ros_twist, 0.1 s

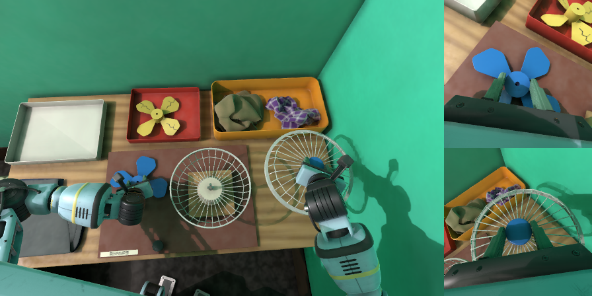R 680 -288 1048, 70 -3 -72, -5 -100 0, 50. L 480 266 826, 48 41 -77, 65 -76 -1, 48. Base. Camera 375 -83 1729, 35 10 -93, 34 -94 3

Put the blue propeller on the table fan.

right_twist: {linear: {x: 0.000, y: 0.000, z: 0.000}, angular: {x: 0.00, y: 0.00, z: 0.00}}
right_gripper: {position: 0.039}
left_twist: {linear: {x: 0.001, y: 0.001, z: 0.129}, angular: {x: 0.00, y: 0.00, z: 0.00}}
left_gripper: {position: 0.037}
cmd_vel: {linear: {x: 0.000, y: 0.000}, angular: {z: 0.00}}
